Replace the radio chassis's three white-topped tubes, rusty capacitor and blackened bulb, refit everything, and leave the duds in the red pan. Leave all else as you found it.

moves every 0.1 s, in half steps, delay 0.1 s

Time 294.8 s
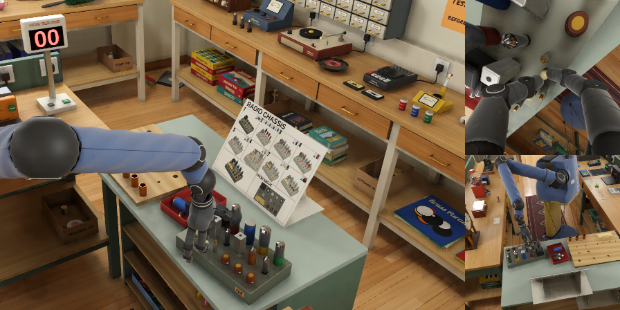C532 R496761546508597523452523415030t500491674i515515675m485572678e424633448

R506508500498590500500e517512509
R508508498500588500500e523512517
R508508496500588500500t500515492e530506530
R508508496498572500500t500514493e532500534
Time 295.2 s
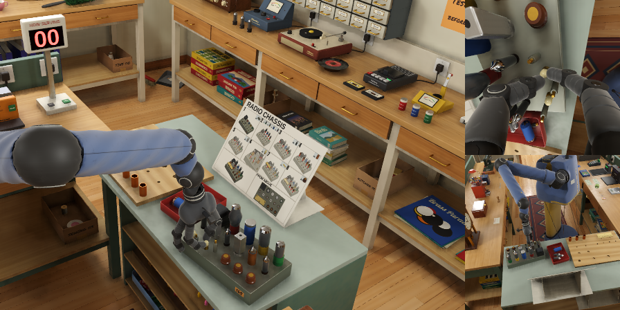C532 R497761547519597513410523462027t500494673i515515675m485572678e428636450

R506508492498538500500t500513494e522498525
Re511496515
hold
hold
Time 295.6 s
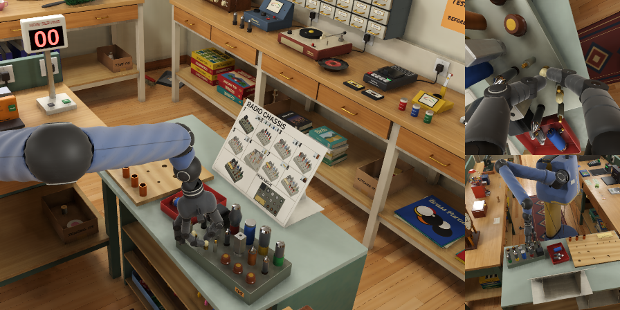C532 R497761548522597507404523485026t500495673i515515675m485572678e429636452

Rt500484502i500509499
Rt500486502i500508498
Rt500485501i500508498
Rt500484501i500507500
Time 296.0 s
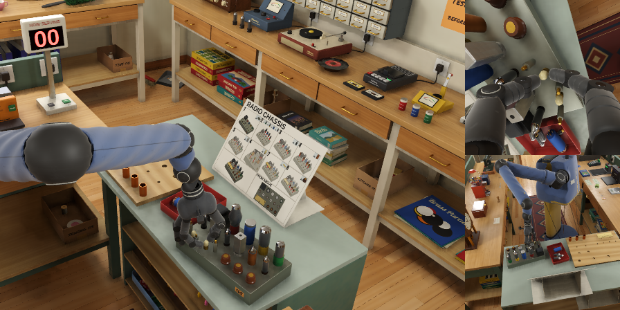C532 R497762546522597507404523485043t500482674i515522673m485572678e429636452

Rt500491502i500502503
Rt500498502i500497503
Rt500504502
Ri500497502
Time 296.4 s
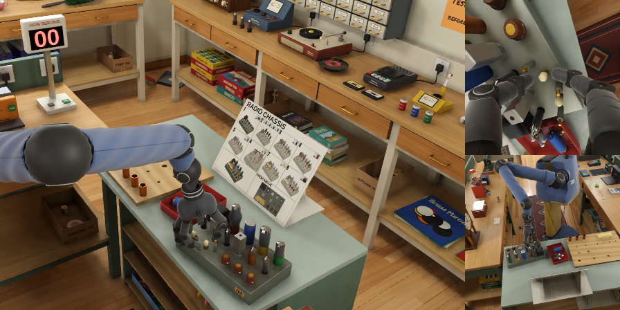C532 R497762546522597507404523485049t500475676i515522676m485572678e429636452

Ri500499502
Rt500501500
R502504498t500501500
hold
R502500498
R504480500
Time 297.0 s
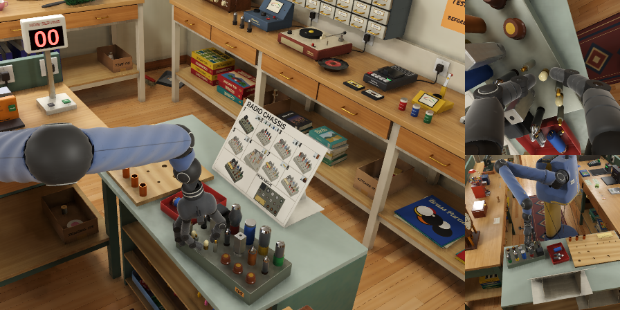C532 R497762546522597507404523485046t500478677i515521678m485572678e429636452

R504458502
R495438510
R483428523500500502500
R465444548500498506500
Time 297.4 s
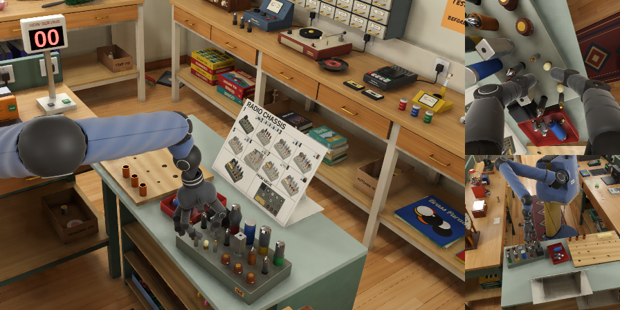C532 R496748550522597507404523485046t500478677i515521678m485572678e426630453

R448470569499496510500
R439490582499496510500
R435498584499496510500e548502559
R433506584499494512500e556510562
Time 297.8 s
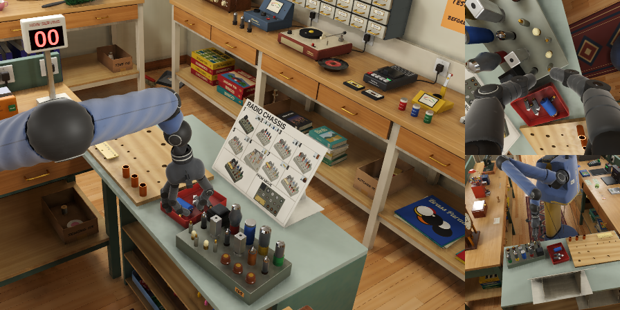C532 R482743567516599506403517483046t500478677i515521678m485572678e432628461

R435512580499494512500
R435518580499494510500
R435520582499496510500
R435522584499496512500
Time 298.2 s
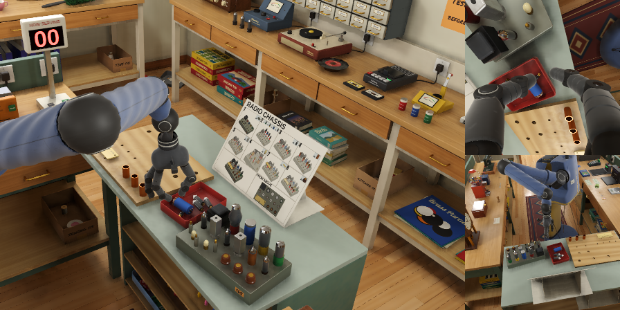C532 R467746585508599506403509479046t500478677i515521678m485572678e443630475

R437524582499496512500
R437526582501494510500
R435528580501494510500
R437526576499496510500
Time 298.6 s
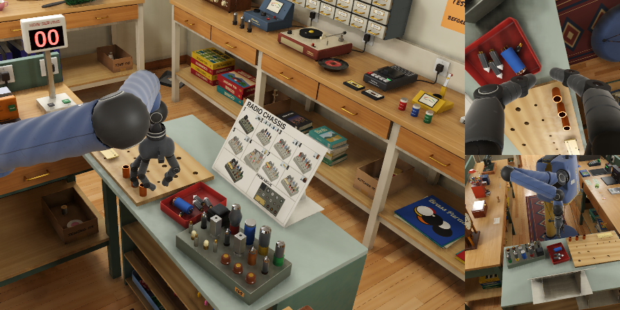C532 R452751604501600505403502475046t500478677i515521678m485572678e455638491

R441524573499496510500
R454522557500496508500e541538587
R471518540e522508571
R487510519e511500547
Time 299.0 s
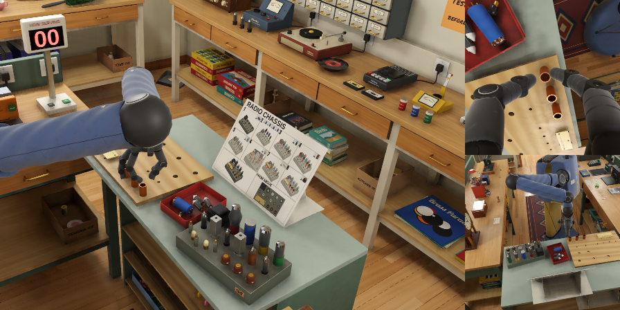C532 R442755617496600504404497473046t500478677i515521678m485572678e462643506

R498504504502498502500e506502526
Re507508518
hold
Rt500496500i500504501m500496500
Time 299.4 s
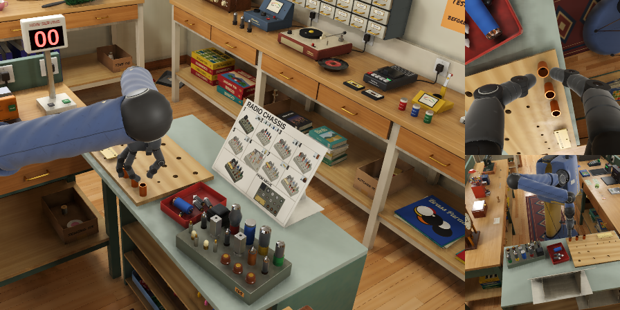C532 R441755618495600504404496472046t500478677i515521678m485572678e462643507

Rm500488500e503496522
Rm500488500e499486524
Ri500501500m500488500
Rm500488500
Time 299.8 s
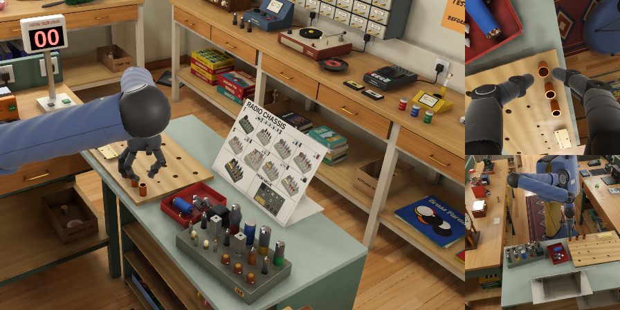C532 R441755618495600504404496472045t500474677i515524678m485560678e460640508

Rm500488500
Rm500488500
Rm500488500
Rm500488500
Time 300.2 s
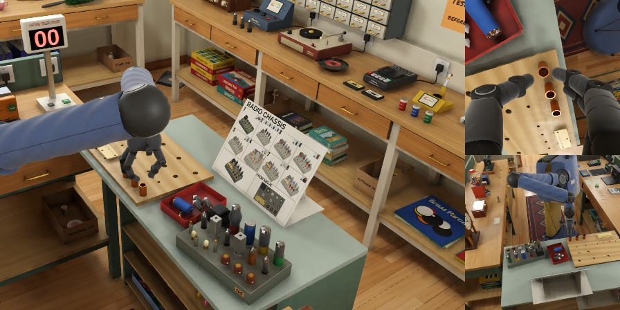C532 R441755618495600504404496472038t500474677i515524678m485545678e460640507

Rm500488500
Rm500488500
Rm500488500
Rt500502500i500499500m500500499
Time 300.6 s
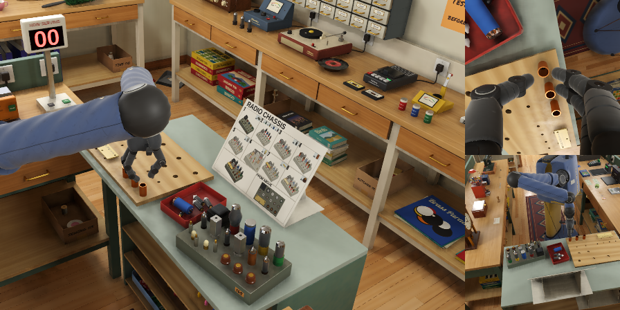C532 R441755618495600504404496472031t500474677i515524678m485531678e460640507

Rt500505498i500496498m500500499
Rt500499500i500501500m500495500
Rt500498500i500501500e503496524
R502506496t500497501i500502501e498484526
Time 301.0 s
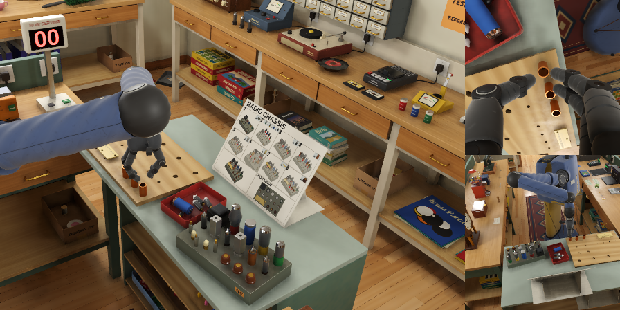C532 R441755618495600504404496472028t500475676i515524678m485527678e460639508

R502518496m500498500
R502534498
R504544498
R504546496
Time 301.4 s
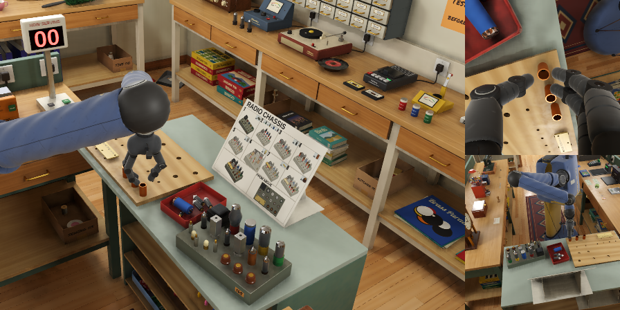C532 R441761618495600504404496472028t500474677i515524678m485525678e461640510

R502536498
R500524498
R502512496
R502506496
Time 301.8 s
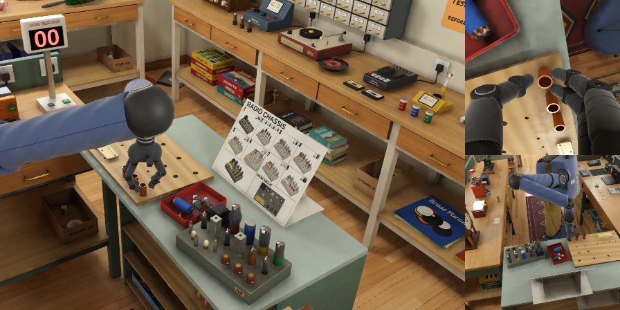C532 R441767618495600504404496472028t500474677i515524678m485525678e462642511

hold
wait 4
R502500496
hold
hold
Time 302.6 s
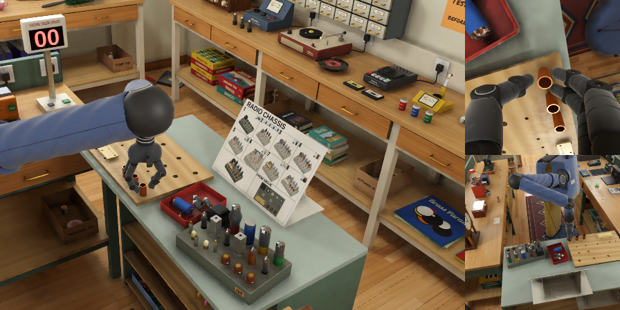C532 R441766618495600504404496472028t500474677i515524678m485525678e462642511

hold
Rt500505500i500495500m500495500
R500502498
Rt500505500i500495500m500495500
Rt500505500i500494500m500495500
R502504498t500505500i500495500m500495500
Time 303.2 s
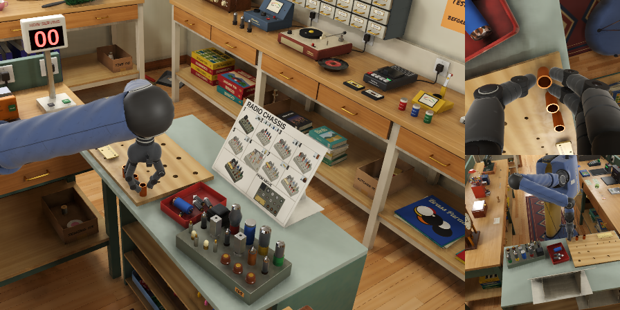C532 R441766618495600504404496472018t500479677i515519678m485520678e462642511

Rt500501500i500494500m500495500
Rt500503499i500497499m500498499
Rt500507497i500495497m500496498
Rt500512495i500492496m500493497
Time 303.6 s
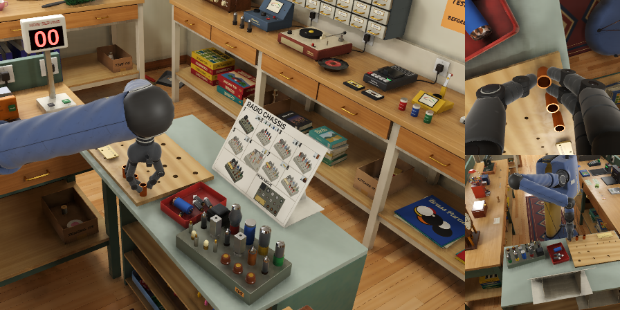C532 R441766618495600504404496472014t500480677i515517679m485517678e462642511

R502502496t500512495
R502498496i500491497m500492497
R502494498
R504488498
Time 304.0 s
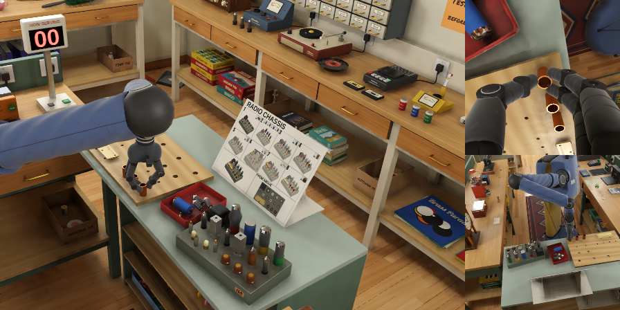C532 R441766618495600504404496472012t500482676i515516678m485517678e462642511

R506478496
R513462487
R526444472
R545436455
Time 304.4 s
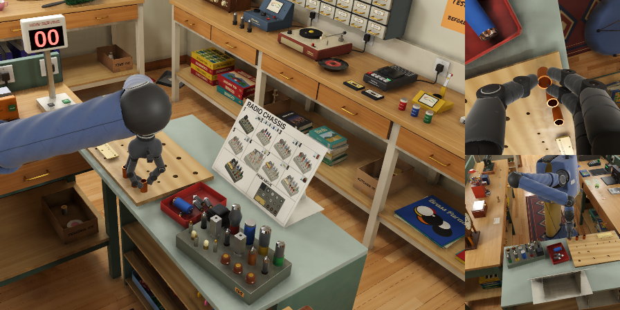C532 R443759617495600504404496472012t500482676i515516678m485517678e458636506

R562438440500502500500
R572448430
R573456428
R575462428
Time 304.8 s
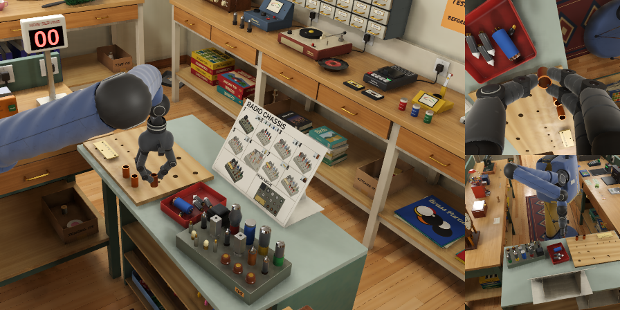C532 R456746604495600505404496473012t500482676i515516678m485517678e448626491

R577466429
R579472427
R579478425
R581482423500502498500
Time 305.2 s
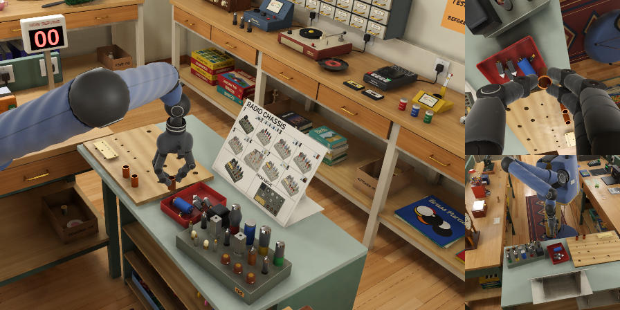C532 R473738588495600505404496473012t500482676i515516678m485517678e439620481

R583484421
R583488421498502500500
R583490421
R583492423
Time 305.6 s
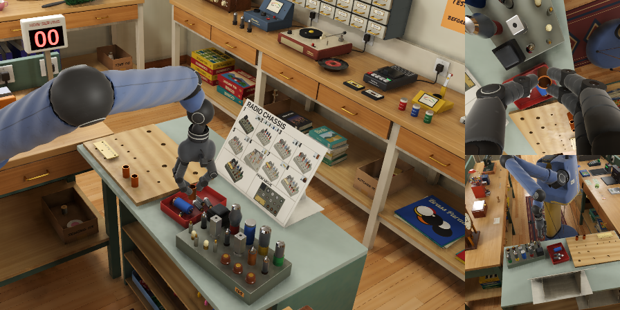C532 R490734571494600505403496474012t500482676i515516678m485517678e434617477

R581492421
R579496421
R581498423500502498500
R583500423
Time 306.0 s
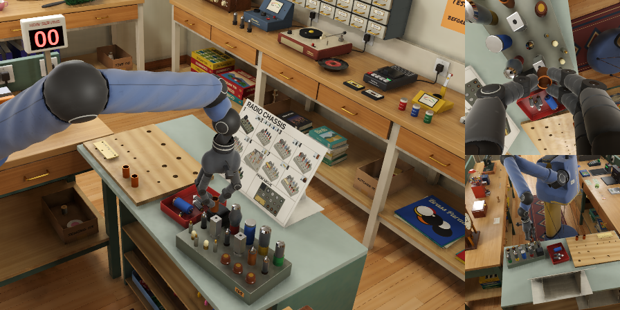C532 R508732554494600505403496474012t500482676i515516678m485517678e433615477

R583502423
R583506425
R581510425498502498500
R579516425
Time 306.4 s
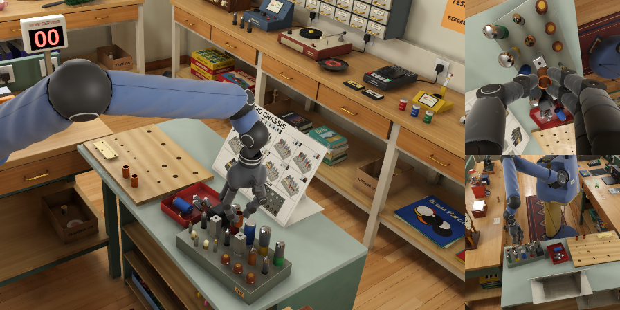C532 R526732538494600505403496475012t500482676i515516678m485517678e436616480

R575522426
R562528440
R545534459
R525530480
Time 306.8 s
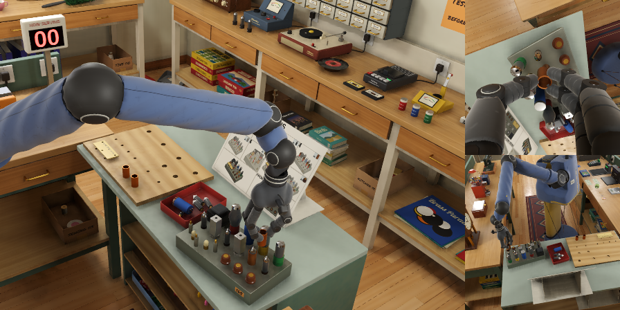C532 R540736524495600505403496476012t500482676i515516678m485517678e441621484

R510518493
hold
hold
hold
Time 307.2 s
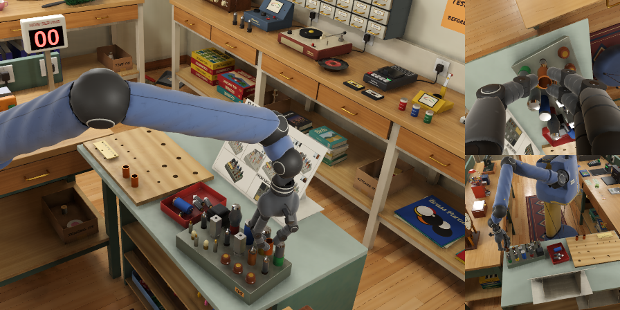C532 R542739523495600505403497476012t500482676i515516678m485517678e442622484

hold
hold
R502506498
hold
hold
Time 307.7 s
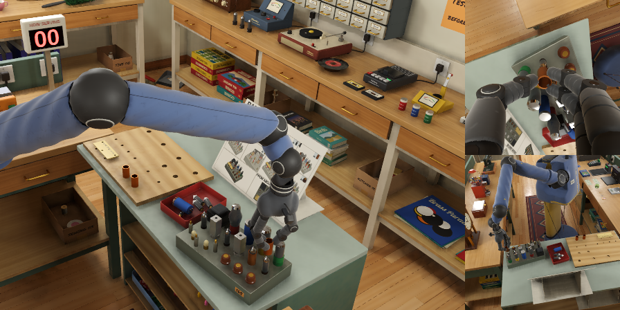C532 R542739523496600505403497476012t500482676i515516678m485517678e442622484

hold
R502514496500500502500
R502524496
R502530498
R502532498
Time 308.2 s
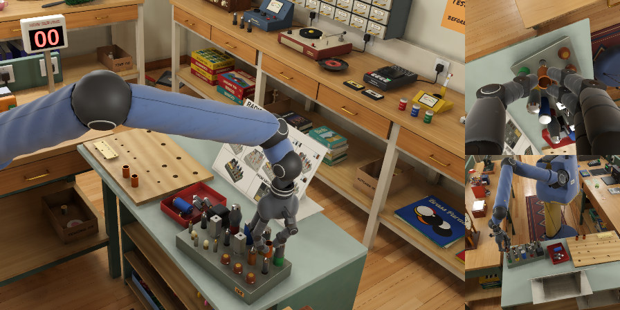C532 R542743523495600505403496476012t500482676i515516678m485517678e443624484

R500534496
R500538496
R502540498e516524501
R502542498
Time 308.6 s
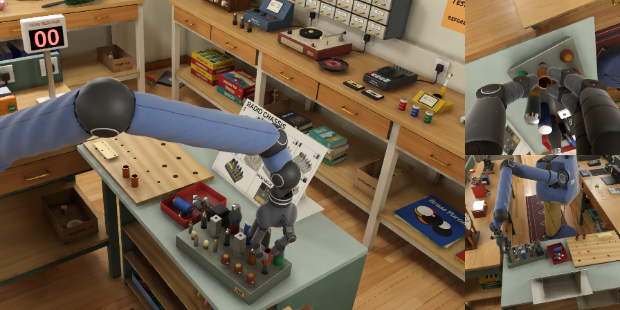C532 R542750523495600505403496476012t500482676i515516678m485517678e445628483

R502538498
R502528498
R502520498
R500518496
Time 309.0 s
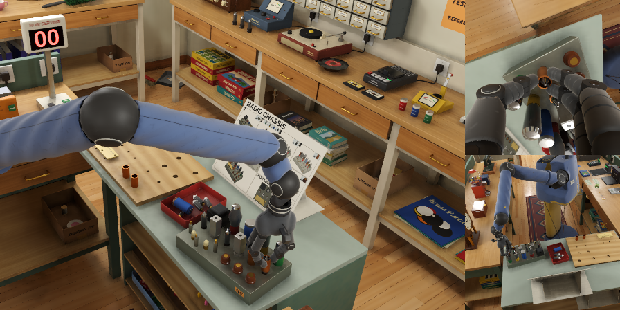C532 R542756523495600505403496476012t500482676i515516678m485517678e447631482

R500516496
R502516496
R502514496
R502512498
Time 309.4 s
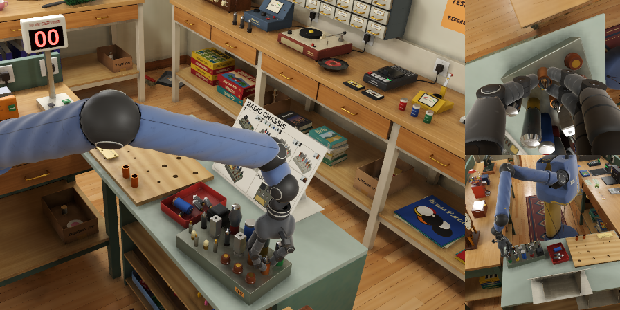C532 R542758522495600505403496476012t500482676i515516678m485517678e447632481

R502512498
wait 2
R502508498t500507498i500493498m500494498
R502506498t500505499i500495499m500495499
R502504498t500504499i500496499m500496499
R502502498t500503499i500497499m500497499
R502500498t500502500
R502496496i500497499m500497499
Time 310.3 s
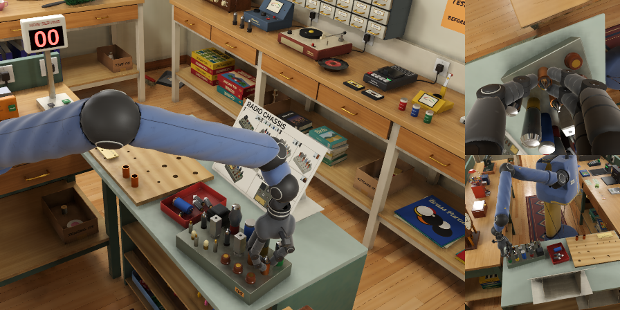C532 R542758523495600504403496476013t500482677i515517678m485518678e447632482

R502494496t500502499i500497499m500498499
R502494498t500502499
Ri500498499
hold
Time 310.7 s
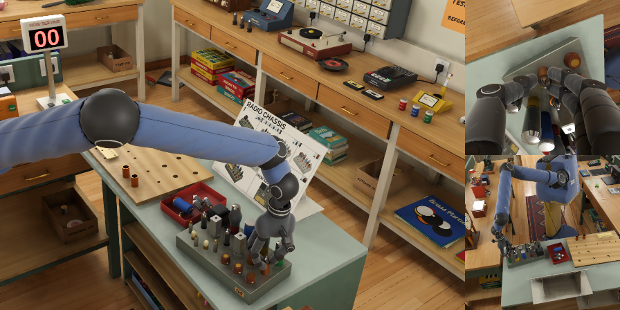C532 R542757522495600505403496476014t500481677i515517678m485518678e447631482

hold
Rt500501500i500499500m500499500
Rt500499500i500499500m500499500
Rt500498500i500501500m500502500
Rt500497500i500503500m500503500
Rt500496500i500504500m500504500
Ri500504500
Rm500501500
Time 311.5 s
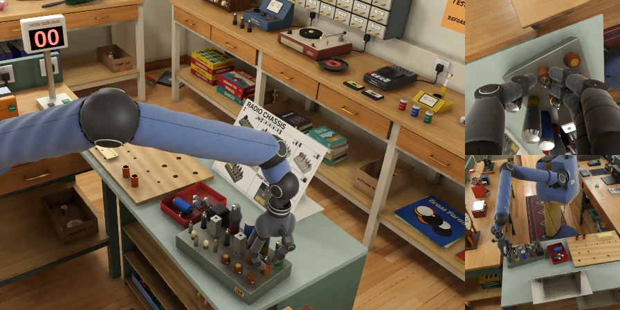C532 R542756523495600505403496476022t500477677i515521679m485522678e447631482

hold
R502494496
R502476498
R496456504
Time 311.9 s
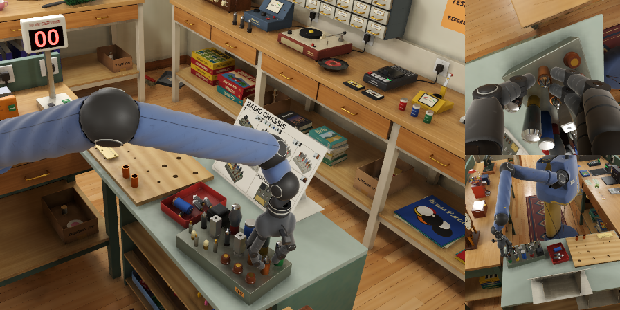C532 R542755522495600505403496476024t500476677i515523679m485522678e446630482

R485438513500498500500
R466436530502496500500
R447450551502492500500
R434470566502490498500
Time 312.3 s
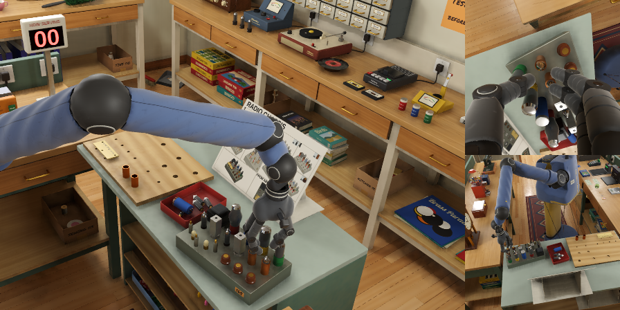C532 R537742528496600505404497474024t500476677i515523679m485522678e440621481

R429486572502490498500e479482487
R430492570504488498500
R428496570504488500500
R425498572502490500500
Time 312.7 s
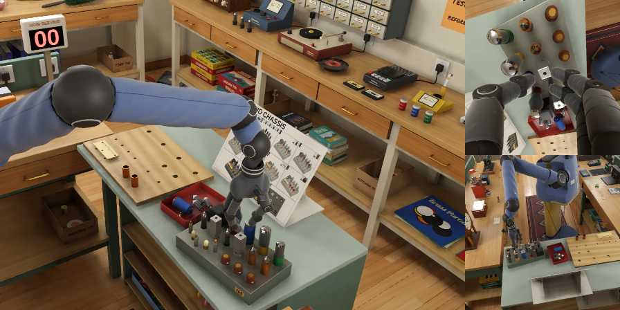C532 R521737543498600506406500466024t500476677i515523679m485522678e434617476

R427502574502490500500
R427504574504488500500
R427504574504488500500
R427504572504490498500
